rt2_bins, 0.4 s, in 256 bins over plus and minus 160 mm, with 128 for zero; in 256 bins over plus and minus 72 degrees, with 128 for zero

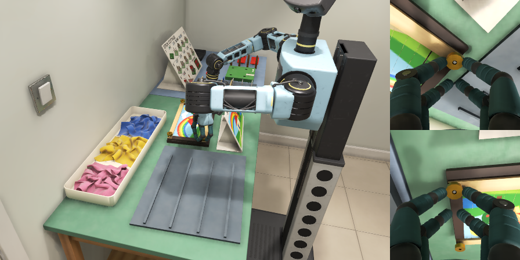R 431 -321 51, 9 0 -100, -2 100 0, 20, tips 18 -18 131, 19 18 131, -19 10 129, -19 -12 129. L 395 5 50, 6 5 -100, -68 73 0, 19, tips 18 17 130, 19 -18 131, -19 -10 129, -19 9 128. Base. Camera 181 1044 798, 19 -81 -56, -97 -24 2

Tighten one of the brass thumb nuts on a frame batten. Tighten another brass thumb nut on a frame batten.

0 128 128 128 128 128 128 186 128 122 129 128 134 129 128 131 128 128 125 128 128 128 128 128 128 128 187 128 134 129 128 119 130 128 124 128 128 132 128 128 128 128
